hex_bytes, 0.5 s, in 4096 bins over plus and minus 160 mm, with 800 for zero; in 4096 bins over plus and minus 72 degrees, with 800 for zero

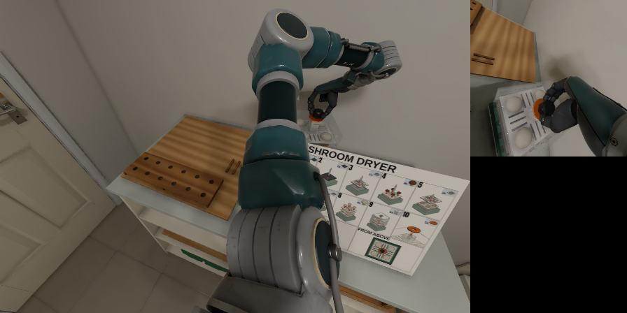R 300 357 577, 0 100 0, -61 0 79, 28, tips 15 26 124, 24 67 125, 6 70 125, -10 43 56, -22 42 50. Base. Head -68 45. Camera 614, 0 71 70, 100 0 0

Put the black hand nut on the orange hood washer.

81681380D806807E76DD8800800800800800800800800800800800800800800800800800800800800
